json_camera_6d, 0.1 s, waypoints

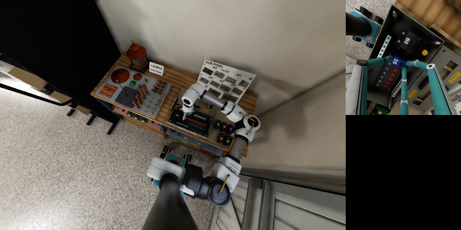R 108 0 963, 2 37 93, 38 -86 33, 30, tips 0 -40 200, 8 8 201, -8 8 201. Base. Camera 988, 0 -37 -93
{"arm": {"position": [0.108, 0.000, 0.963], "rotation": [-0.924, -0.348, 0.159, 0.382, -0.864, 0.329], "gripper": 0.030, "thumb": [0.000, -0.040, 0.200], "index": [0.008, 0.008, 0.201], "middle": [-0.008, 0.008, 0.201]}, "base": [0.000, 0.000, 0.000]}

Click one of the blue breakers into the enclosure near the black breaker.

{"arm": {"position": [0.108, 0.005, 0.977], "rotation": [-0.921, -0.360, 0.150, 0.390, -0.856, 0.341], "gripper": 0.015, "thumb": [0.000, -0.014, 0.195], "index": [-0.003, -0.010, 0.194], "middle": [0.002, -0.010, 0.195]}, "base": [0.000, 0.001, 0.000]}
